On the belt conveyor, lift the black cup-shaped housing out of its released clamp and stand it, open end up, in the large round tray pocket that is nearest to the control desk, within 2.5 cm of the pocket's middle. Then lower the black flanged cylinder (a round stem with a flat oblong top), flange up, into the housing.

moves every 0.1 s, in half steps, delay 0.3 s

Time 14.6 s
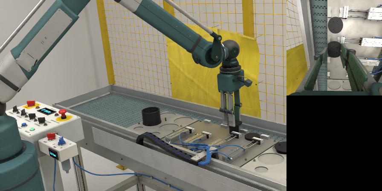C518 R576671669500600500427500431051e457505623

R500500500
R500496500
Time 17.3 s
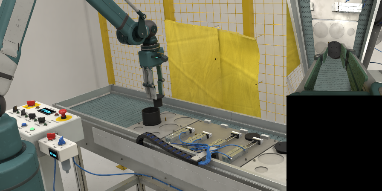C518 R491649722502600500427501431051e405474638

R498520503
R500508500
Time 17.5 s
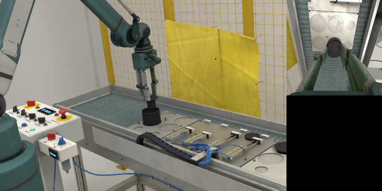C518 R486653725502600500427501431051e406476641

hold
R500500500
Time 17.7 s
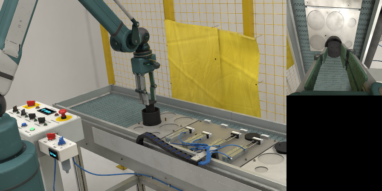C518 R486657725500600500427500431051e408477643

hold
hold
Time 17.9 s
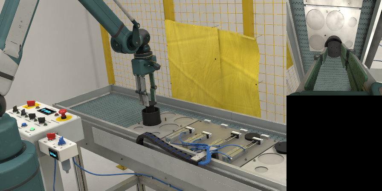C518 R486657725500600500427500431051e408477643

R502516501
R502532504
R502536504
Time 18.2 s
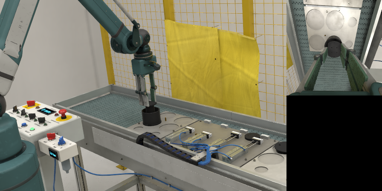C518 R486658725500600500427500431051e408477643

R502530501500500500515
R502518501500500500512
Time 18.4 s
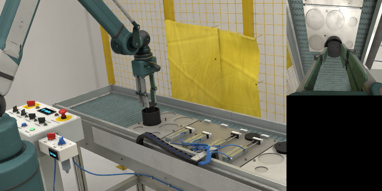C518 R486660725500600500427500431051e409478643

R500506500
R498500499
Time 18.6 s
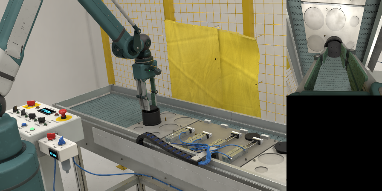C518 R486664726500600500427500431051e411480646

hold
hold
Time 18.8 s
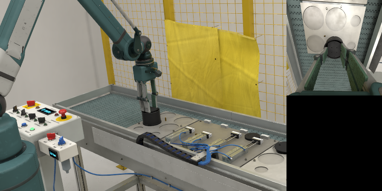C518 R486666726500600500427500431052e412482647

hold
hold
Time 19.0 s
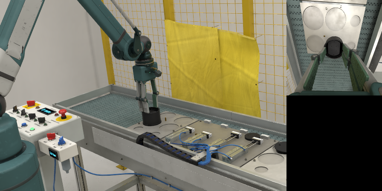C518 R486666726500600500427500431064e412482647

hold
R500476500500500500523
R498452496502500497531
R488432488511500490500
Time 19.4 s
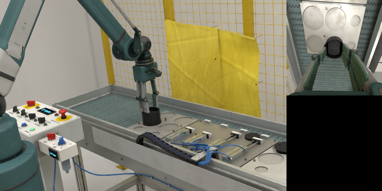C518 R486666726500600500427500431064e412482647

R481426482519500483500
R474424473524500479500
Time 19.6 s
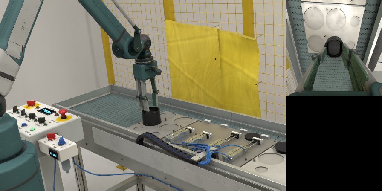C518 R486660726501600501427501431064e409479644

R474432473526500476500
R477438472526500476500
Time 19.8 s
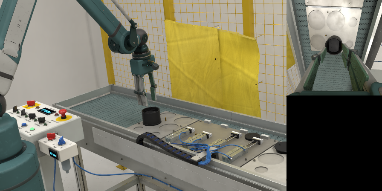C518 R484652724506600507428509432076e402472636

R477444475523500476500
R482458483517500482500
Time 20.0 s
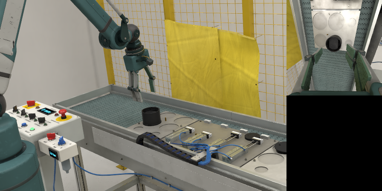C518 R482646721513598514428519433095e397468632

R488474488512500488500
R498490496
